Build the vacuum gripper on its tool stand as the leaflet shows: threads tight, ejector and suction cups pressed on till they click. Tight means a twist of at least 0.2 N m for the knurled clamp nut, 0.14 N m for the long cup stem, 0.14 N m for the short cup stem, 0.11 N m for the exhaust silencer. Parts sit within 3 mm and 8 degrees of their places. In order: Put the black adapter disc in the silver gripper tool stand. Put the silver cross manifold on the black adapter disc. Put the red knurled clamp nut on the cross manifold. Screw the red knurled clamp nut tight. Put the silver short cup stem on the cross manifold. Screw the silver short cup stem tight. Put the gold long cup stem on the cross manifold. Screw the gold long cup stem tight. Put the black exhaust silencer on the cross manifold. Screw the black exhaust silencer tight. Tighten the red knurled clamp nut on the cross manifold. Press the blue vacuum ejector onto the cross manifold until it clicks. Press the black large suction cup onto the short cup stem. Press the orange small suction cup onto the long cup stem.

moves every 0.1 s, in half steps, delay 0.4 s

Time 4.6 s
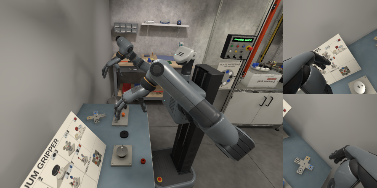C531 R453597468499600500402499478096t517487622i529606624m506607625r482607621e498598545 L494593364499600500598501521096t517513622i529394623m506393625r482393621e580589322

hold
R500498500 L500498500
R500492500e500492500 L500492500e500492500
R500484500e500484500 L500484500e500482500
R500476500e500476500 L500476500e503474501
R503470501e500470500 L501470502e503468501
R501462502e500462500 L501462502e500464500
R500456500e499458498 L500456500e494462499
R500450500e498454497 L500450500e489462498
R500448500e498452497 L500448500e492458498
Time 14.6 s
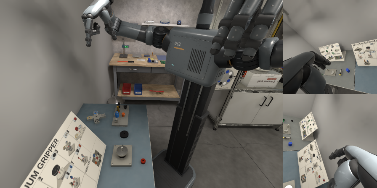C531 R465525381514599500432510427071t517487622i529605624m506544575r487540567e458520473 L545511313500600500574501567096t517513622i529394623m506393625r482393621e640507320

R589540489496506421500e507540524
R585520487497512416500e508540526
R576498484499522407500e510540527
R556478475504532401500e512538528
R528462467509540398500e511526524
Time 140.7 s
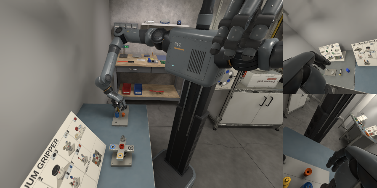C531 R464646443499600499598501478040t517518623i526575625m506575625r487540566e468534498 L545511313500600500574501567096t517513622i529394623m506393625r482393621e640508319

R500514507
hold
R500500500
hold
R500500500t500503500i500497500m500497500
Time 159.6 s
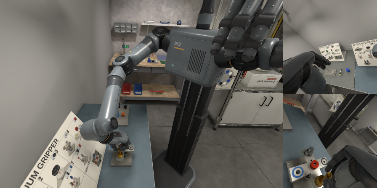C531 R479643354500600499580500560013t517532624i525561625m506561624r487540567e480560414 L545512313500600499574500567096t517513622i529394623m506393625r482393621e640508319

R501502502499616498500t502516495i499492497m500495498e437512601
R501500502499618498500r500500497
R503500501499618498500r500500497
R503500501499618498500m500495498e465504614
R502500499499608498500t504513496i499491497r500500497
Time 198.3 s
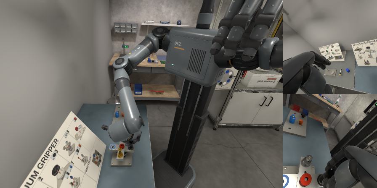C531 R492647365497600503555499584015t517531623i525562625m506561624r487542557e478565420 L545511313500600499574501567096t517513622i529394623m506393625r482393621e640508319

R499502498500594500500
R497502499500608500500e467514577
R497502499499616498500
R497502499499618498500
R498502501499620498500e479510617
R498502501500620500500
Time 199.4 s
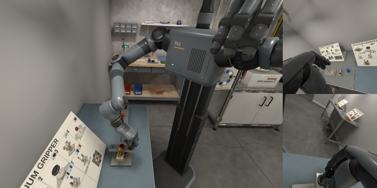C531 R491647365503600504582500442014t517531623i525562625m506561625r486543556e468570455 L545511314500600499574501567096t517513622i529394623m506393625r482393621e640508319

R502502499498602501500
R502500499498610501500
R502500499499616503500
R501502497499618503500
R501502497501620502500e638556440
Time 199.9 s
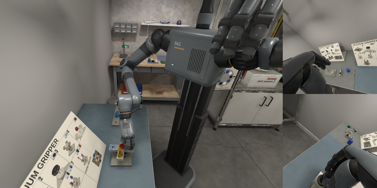C531 R491647366505600499506499400015t517530624i525562625m506560625r486543556e478581476 L545511314500600499574501567096t517513622i529394623m506393625r482393621e640508319

R502502499501618502500e599534421
R502498499501604502500e536514421
R502496499501586502500e489502428
R501496497501550502500e481498453
R500496500501520502500
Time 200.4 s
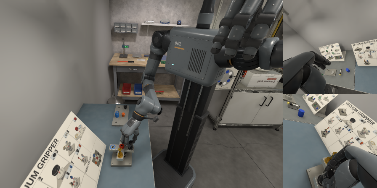C531 R492648366502600495415499447015t516530624i525562625m506560625r486543556e516603473 L546511314500600499574501567096t517513622i529394623m506393625r482393621e640508319

hold
hold
R501496497t503511497i499493498m500496498
Rt501504499i500497499m500498499
Rt500499500i500501500m500501500
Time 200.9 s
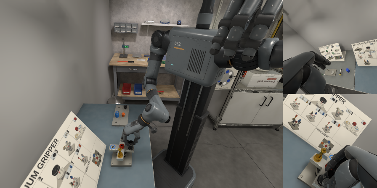C531 R492648366499600495400499496015t516530624i525562625m506561625r486543556e519604460 L545511313500600499574501567096t517513622i529394623m506393625r482393621e640508319

R499496498500494500500
R499498496504468499500i500501500m500501500
R499502496509436499500t500499500i500502500m500501500
R498504497507408500500t500496500i500505500m500504500e423476561
R498502501503390501500t501494500i501506500m500508500r500498504
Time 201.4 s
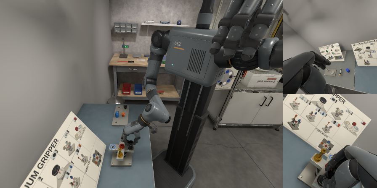C531 R492647366499600496400499496018t516528624i525563625m506562625r486543556e519604459 L545511314500600499574501567096t517513622i529394623m506393625r482393621e640508319

R498500504500384500500t501494500r500497506e393442571
R502500503499382498500t501497500m500503500r500498507
R502500503499382498500t500501500r500499506
R501500502499384498500r500500505
R500500500501394497500
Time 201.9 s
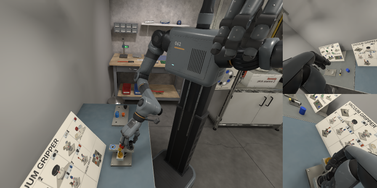C531 R492647365499600501430500429028t517524624i525568625m506568625r487542558e504599471 L545511313500600500574501567096t517513622i529394623m506393625r482393621e640508319

R498500501501408497500
R495500503501416497500
R495498503502420499500
R496498501502422499500
R498498501502418499500
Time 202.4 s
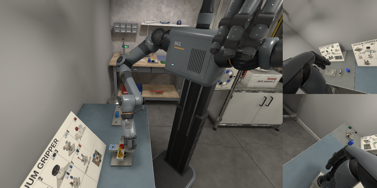C531 R492647365499600500526500403030t517523624i526570625m506570625r487540566e473576473 L545511314500600499574501567096t517513622i529394623m506393625r482393621e640508319

R503498501502404499500
R503498501503392498500t500504500i500496500m500496500
R502498499503384498500t500506500i499494500m500494500
R500498500502380499500m500494500
R500500500502380499500t500505500i499494500m500494500e539498395
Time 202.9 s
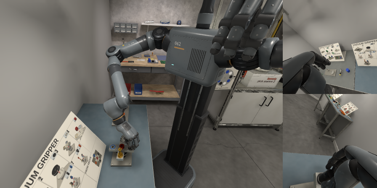C531 R491647365498600499586501448030t517523624i526570625m506570625r487540567e462558455 L545511313500600499574501567096t517513622i529394623m506393625r482393621e640508319

R500500500503384501500t500505500i500498500m500494500
R500498500504400502500t500500499m500494500
R498498501504430502500t500504498i500495498m500498498
R498500501501490502500t500510497i499492498m500497497r500500497
R498500501501552502500t501516495i499490497m500495496e484500527
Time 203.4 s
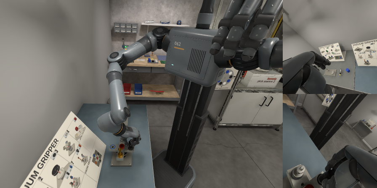C531 R492647365501600498586500551018t517529624i525564625m506562625r487540567e469560430 L545512313500600499574501567096t517513622i529394623m506393625r482393621e640508319

R499500503500592500500t501510497i499493498m500497498r500500497
R499500503500610500500t502511498m500496499r500500497e460502581
R501498502500618500500t503512497i499492498r500500497
R501498502500618500500t503514496m500495498r500500497
R503500501499614498500i499491497r500500497e472492600
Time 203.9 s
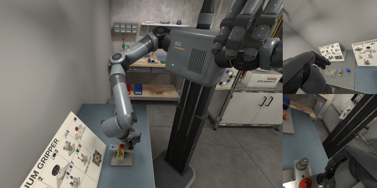C531 R492647365500600499579501561015t516531623i525563625m506561624r487540564e473560423 L545511313500600500574501567096t517513622i529394623m506393625r482393621e640508319

R502500499499608498500t503514496m500494498
R500500500499598498500m500495498r500501497
R503500501497586499500e501510571
R503500498497580499500e518538574
R505498497497578499500t503514496r500501499
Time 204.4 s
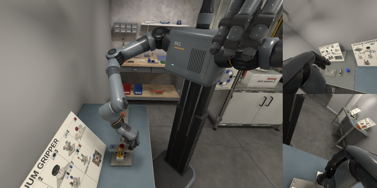C531 R492647365499600500592501460014t516531623i525563625m506560624r487540560e463559447 L545511314500600500574501567096t517513622i529394623m506393625r482393621e640508319

R505498497497578499500
R505498497497582499500
R504498495498594501500
R504498495498610501500
R501498494498618501500
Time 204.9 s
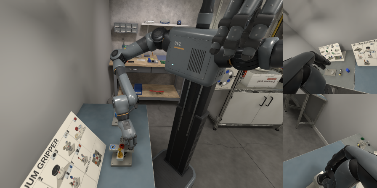C531 R491647365500600501537501407014t516530623i525562625m506560624r487542557e465565466 L545511314500600500574501567096t517513622i529394623m506393625r482393621e640508319

R501498494499620503500e625590468
R501498494499620503500
R498498494499618503500t503512497i499494498m500497499r500501500e605554423
R498498494499606503500t502505499i500498499m500499499
R499498496499586503500t501500500i500501500m500501500r500499500
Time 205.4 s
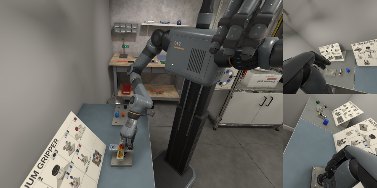C531 R491648366501600501446501416015t516530623i525562625m506560624r487542557e491591476 L545511314500600499574501567096t517513622i529394623m506393625r482393621e640508319

R499498496501552502500t501499500i500502500m500502500r500499500
R499498496t501499500i500503500m500502500
Rt501499500i500503500m500502500
Rt500496500i501506501m500506500r500500501
Rt501496499i500505500m500508500r500499505
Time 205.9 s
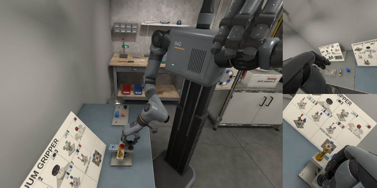C531 R492648366500600500400500492017t515528624i525562624m506561624r487542557e516604459 L545511314500600499574501567096t517513622i529394623m506393625r482393621e640508319

R503500501500498500500t501497500m500506500r500498506
R502500499500474500500t501500500r500498506e477496523
R500500500500444500500i500501500r500500505
R499500503500414500500
R501500504500392500500r500501503e410464581
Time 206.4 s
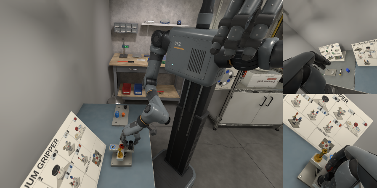C531 R491648365500600500400500496029t516523623i525568625m506568624r487541560e518604456 L545511314500600499574501567096t517513622i529394623m506393625r482393621e640508319

R499500503500382500500
R501500502499382498500r500500501e385428554
R503500501499380498500
R500498500499380498500
R500498500501394497500
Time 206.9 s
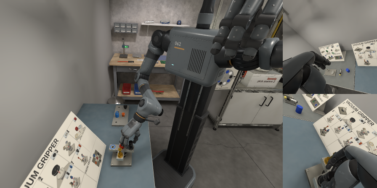C531 R492648365499600501426500432030t517524624i526570624m506570624r487540566e504600470 L545511314500600499574501567096t517513622i529394623m506393625r482393621e640508319

R497498502501410497500
R497498502501418497500
R497498502501422497500
R496496501501424497500
R497496499502422499500
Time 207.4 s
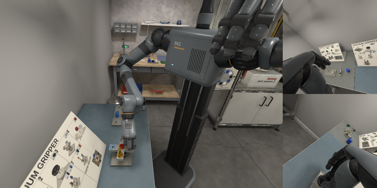C531 R492648365498600500522501402029t517524624i526570624m506570624r487541567e474577474 L545511313500600499574501567096t517513622i529394623m506393625r482393621e640508319

R502496499502410499500
R502498499501396497500t500501500
R502498499501386497500t500505500i500496500m500496500
R502496499502382499500
R502496499502380499500t500505500i500496500m500496500
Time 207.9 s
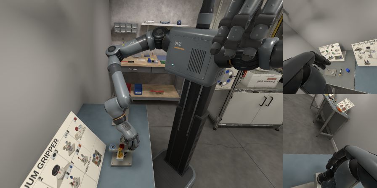C531 R492647365498600500582501442029t517524624i526570624m506570624r487541567e461557456 L545511313500600499574501567096t517513622i529394623m506393625r482393621e640508319

R502498499503382501500t500504500i500496500m500495500e542494400
R500498500503394501500t500504500i500496500
R500498500501410502500t500499500i500496500m500495500
R500498500501464502500t500501500i500499500m500500501
R501500502501530502500t500507498i500498499m500498499r500500499
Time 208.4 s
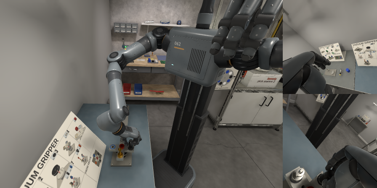C531 R492647365501600499590500543021t517529624i525566624m506566624r487541567e468560432 L545511313500600499574501567096t517513622i529394623m506393625r482393621e640508319

R501500502500578500500t501513496i500495498m500497498r500500497e474502544
R501500502500604500500t502516496i499493498m500494497
R501500502500616500500r500500497
R501500502499618498500t503514496i499492498r500500497e462498602
R504500502499616498500r500500497
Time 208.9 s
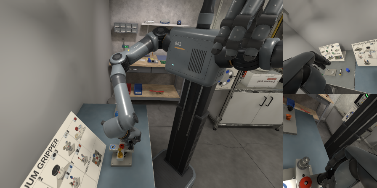C531 R492647365500600499575501566017t516529624i525564625m506562625r487541566e473560422 L545511313500600500574501567096t517513622i529394623m506393625r482393621e640508319

R503500501499612498500r500500497
R503500501499602498500r500500497e482484579
R503500501497588499500e491490566
R503500498497578499500r500501497e509524568
R505498497497576499500
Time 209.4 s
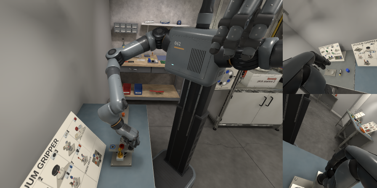C531 R491647365499600500595501467015t516531623i525563625m506561624r487541561e464559445 L545511314500600499574501567096t517513622i529394623m506393625r482393621e640508319

R505498497497578499500
R505500497497580499500r500501499
R506500494498586501500
R506498494498602501500
R503498493498614501500t505515496m500497499r500501500
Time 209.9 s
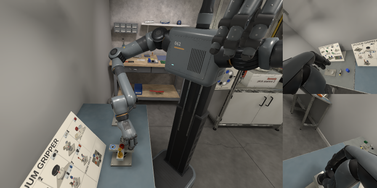C531 R491647366500600501544501410015t516531623i525563625m506561624r487542557e464562464 L545511314500600500574501567096t517513622i529394623m506393625r482393621e640508319

R501498494498620501500
R500498493499620503500e622582456
R500498493499622503500
R498498494499612503500t502509498i500497499m500499500e595544418
R498498494499596503500t500501500i500499500m500501500
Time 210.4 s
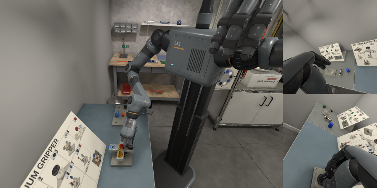C531 R491648366501600501456501410015t516530623i525562624m506560624r486543557e487588477 L545511314500600499574501567096t517513622i529394623m506393625r482393621e640508319

R498498494502568503500t500499500i500501500
R499498496501534502500t501499500i500502500m500502500
Rt501499500i500503500m500502500
Rt501499500i500504500m500502500
Rt501496499i500505500m500506500r500499503
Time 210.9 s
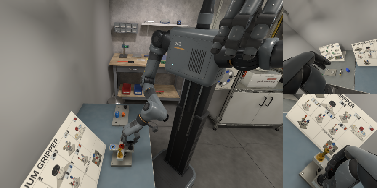C531 R492648366500600499401500488017t515528624i525562624m506561624r486543557e514604461 L545511314500600499574501567096t517513622i529394623m506393625r482393621e640508319

Rt502496499m500506500r500499505
R502500499500486500500t501498499i500503500r500499505
R500500500501456502500r500499505
R498500501503424501500t500501500r500499505e438482562
R499500503502400499500r500499504
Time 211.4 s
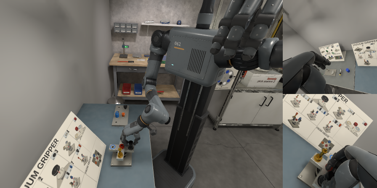C531 R491648366500600500400500496025t516525624i525567624m506566624r487542558e518604457 L545511314500600499574501567096t517513622i529394623m506393625r482393621e640508319

R499500503499386498500e400452578
R501500502499382498500r500499501
R501498502499380498500e381418541
R503498501499380498500
R500498500499388498500
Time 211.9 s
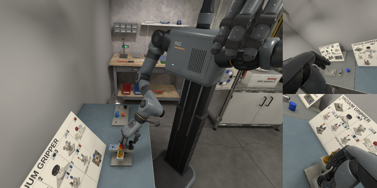C531 R492648365499600501421500439029t517524623i526569624m506569624r487541566e506601468 L545511313500600499574501567096t517513622i529394623m506393625r482393621e640508319

R497498499499404498500
R498498501501416497500
R497498502501424497500
R496498501501426497500
R496498501502426499500
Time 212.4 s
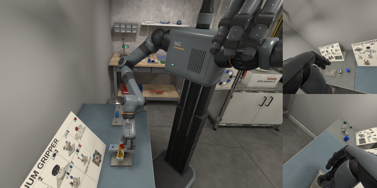C531 R492648365498600500515500401029t517524623i526569624m506569624r487540566e476579475 L545511313500600499574501567096t517513622i529394623m506393625r482393621e640508319

R500498500502420499500
R503498501502406499500
R502496499501392497500t500502500i500497500m500498500
R502496499502384499500t500504500i500496500m500496500
R502498499502382499500i500496500
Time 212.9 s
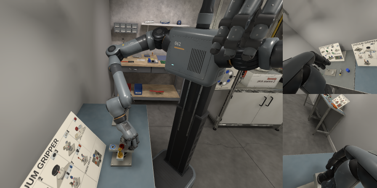C531 R491648365498600499576501435029t517524623i526569624m506569624r487540566e461557457 L545511313500600499574501567096t517513622i529394623m506393625r482393621e640508319

R501498497503380501500t500503500i500496500m500496500e540498394
R502498499503384501500t500503500i500496500m500496500
R500496500503398501500i500496500m500496500
R500498500501428502500t500503500i500501500m500496500
R500498500501492502500t500498500i500501500m500498500e505494489
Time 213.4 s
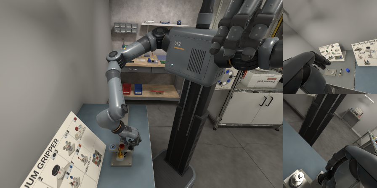C531 R492648365500600498595500530022t517528623i525566624m506566624r487540566e467560436 L545511313500600499574501567096t517513622i529394623m506393625r482393621e640508319

R500500500501552502500t500504499i500496499e485498524
R498500501500592500500t501509498i499494499m500498499r500500497
R499500503500610500500t501511497i499493498m500496498
R501500502500618500500t502511497m500495497r500500497e459500597
R501500502499618498500t502512497i499493498r500500497
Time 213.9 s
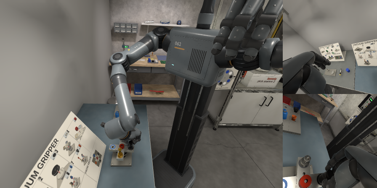C531 R492647365500600499568500573019t517528623i525565625m506562625r487540566e474559421 L546511313500600499574501567096t517513622i529394623m506393625r482393621e640508319

R501500502499614498500r500500497e471488598
R500500500499610498500r500500497
R502500499497598499500r500500497
R502500499497584499500e499506568
R503500498499578498500e516538571
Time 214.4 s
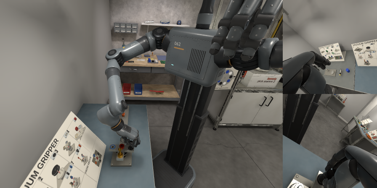C531 R492647365499600500598501480015t516531623i525563624m506561624r487540562e464559442 L545511313500600500574501567096t517513622i529394623m506393625r482393621e640508319

R503498498499576498500t503512497m500496499r500501498
R505498497497576499500
R505500497496576501500
R504498495498590501500r500501499
R502498496498608501500
